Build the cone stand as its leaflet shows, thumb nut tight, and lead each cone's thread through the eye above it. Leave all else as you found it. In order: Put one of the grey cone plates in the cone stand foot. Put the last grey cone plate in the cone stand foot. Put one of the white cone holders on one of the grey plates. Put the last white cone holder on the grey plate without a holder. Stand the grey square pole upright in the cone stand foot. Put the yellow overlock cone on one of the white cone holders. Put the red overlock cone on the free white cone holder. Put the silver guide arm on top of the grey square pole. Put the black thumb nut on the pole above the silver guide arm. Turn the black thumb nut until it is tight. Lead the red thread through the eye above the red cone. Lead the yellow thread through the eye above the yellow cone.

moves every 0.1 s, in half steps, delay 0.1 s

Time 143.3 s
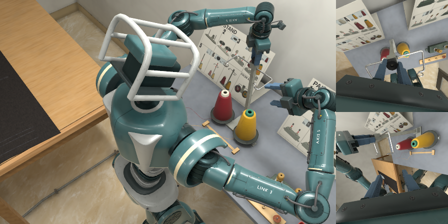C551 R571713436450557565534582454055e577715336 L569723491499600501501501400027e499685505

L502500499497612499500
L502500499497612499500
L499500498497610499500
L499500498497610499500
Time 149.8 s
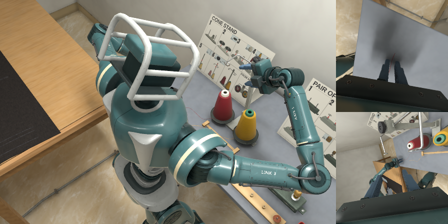C551 R553713461453558567533582453055e584714356 L469815527500600500572500570015e411714534

L500498500500500500494
hold
L500500500500500500506
hold
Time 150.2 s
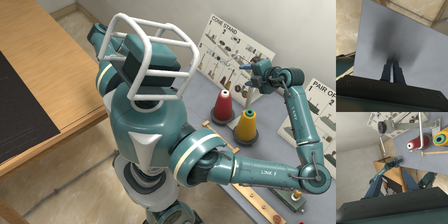C551 R553713461453558567533582453055e584714356 L469815527500600500572500570008e411714534

hold
hold
L500500500500500500515
hold
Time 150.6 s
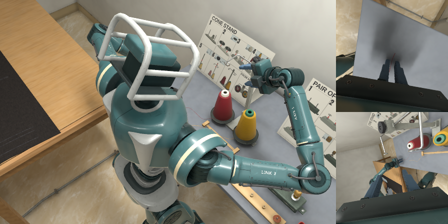C551 R553713461453558567533582453055e584714356 L469815527500600500572500570018e411714534

hold
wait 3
L500500500500500500497
hold
hold
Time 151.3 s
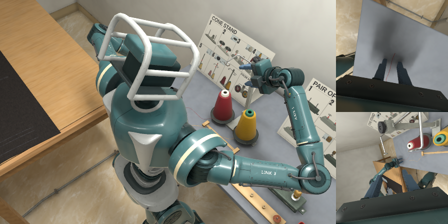C551 R553713461453558567533582453055e584714356 L469815527500600500572500570026e411714534

L500500500500500500497
hold
L500500500500500500497
hold
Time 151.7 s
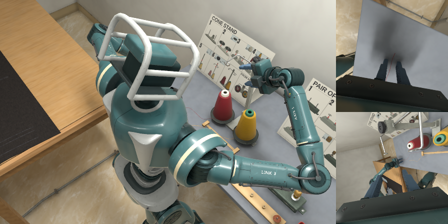C551 R553713461453558567533582453055e584714356 L469815527500600500572500570020e411714534

L500500500500500500497
hold
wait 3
L500500500500500500515
hold
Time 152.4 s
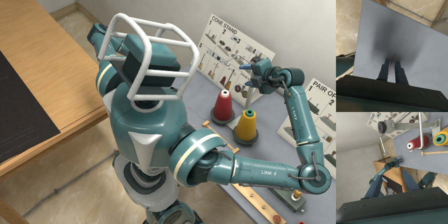C551 R553713461453558567533582453055e584714356 L469815527500600500572500570017e411714534

hold
hold
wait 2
L500500500500500500497
L500500500500500500496
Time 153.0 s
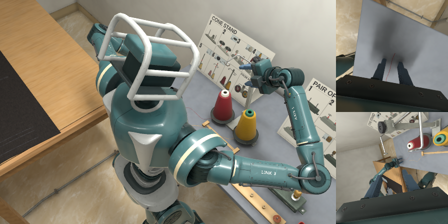C551 R553713461453558567533582453055e584714356 L469815527500600500572500570032e411714534

hold
L500500500500500500497
hold
L500500500500500500497
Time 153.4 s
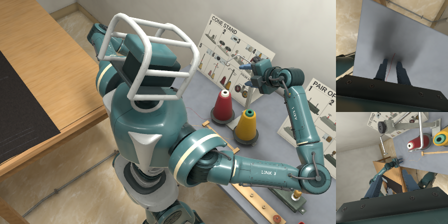C551 R553713461453558567533582453055e584714356 L469815527500600500572500570025e411714534

hold
L500500500500500500497
hold
L500500500500500500497
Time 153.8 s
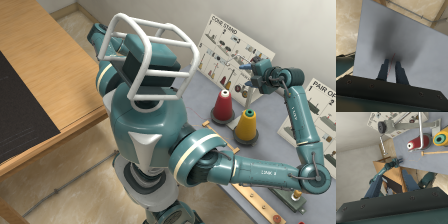C551 R553713461453558567533582453055e584714356 L469815527500600500572500570019e411714534

hold
L500500500500500500497
hold
hold
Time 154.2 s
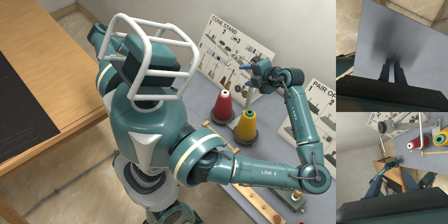C551 R553713461453558567533582453055e584714356 L469815527500600500572500570013e411714534

L500500500500500500496
hold
hold
hold
L500500500500500500506
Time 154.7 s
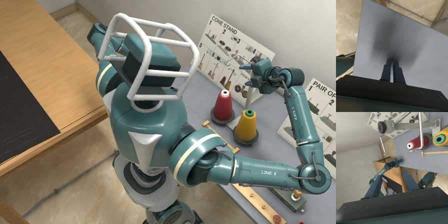C551 R553713461453558567533582453055e584714356 L469815527500600500572500570008e411714534

hold
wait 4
L500500500500500500495
hold
hold
